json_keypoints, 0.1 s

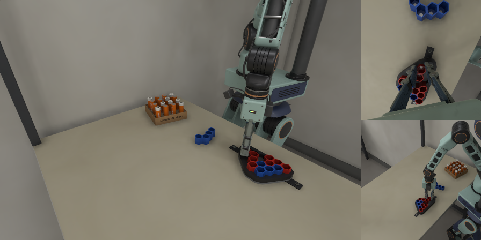R 286 269 46, 1 0 -100, -74 -67 -1, 25. Base. Camera 723 664 462, -39 -78 -50, -89 45 0
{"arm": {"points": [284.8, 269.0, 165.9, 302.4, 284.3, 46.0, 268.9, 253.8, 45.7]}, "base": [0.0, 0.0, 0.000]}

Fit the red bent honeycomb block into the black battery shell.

{"arm": {"points": [284.7, 268.9, 163.0, 299.1, 281.3, 43.1, 272.2, 256.9, 42.8]}}
